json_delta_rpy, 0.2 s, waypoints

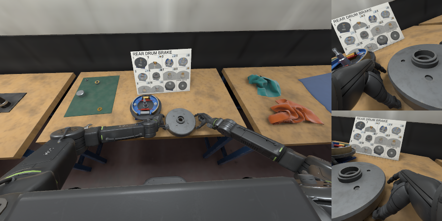R 470 -218 21, 10 56 -82, 100 -6 8, 51, tips 12 -4 104, 12 82 105, 5 37 62, -8 34 56, -18 33 50. L 474 -13 21, 9 -39 -92, -100 -4 -8, 51, tips 13 4 105, 13 -83 105, 5 -36 63, -8 -34 55, -18 -33 50. Base. Head -3 54. Camera 126 -5 643, 58 -3 -81, -5 -100 0

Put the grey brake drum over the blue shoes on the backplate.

{"right": {"position": {"x": 0.8, "y": 13.5, "z": -0.3}, "rotation": {"roll": -0.4, "pitch": -0.5, "yaw": 0.4}, "grip": 0.62, "thumb": {"thumb_x": 0.0, "thumb_y": 0.5, "thumb_z": 0.0}, "index": {"index_x": 0.0, "index_y": -0.1, "index_z": 0.0}, "middle": {"middle_x": 0.0, "middle_y": 0.0, "middle_z": 0.1}, "ring": {"ring_x": -0.1, "ring_y": 0.1, "ring_z": -0.5}, "little": {"little_x": 0.4, "little_y": -0.1, "little_z": -0.3}}, "left": {"position": {"x": 0.6, "y": -14.2, "z": 0.1}, "rotation": {"roll": 0.8, "pitch": -0.4, "yaw": -0.6}, "index": {"index_x": 0.0, "index_y": 0.1, "index_z": 0.0}, "middle": {"middle_x": 0.0, "middle_y": 0.0, "middle_z": 0.1}, "ring": {"ring_x": -0.1, "ring_y": -0.1, "ring_z": -0.4}, "little": {"little_x": 1.0, "little_y": -0.1, "little_z": -0.9}}, "base": {"forward": 0.2, "left": 0.2, "turn_left": 0.0}}
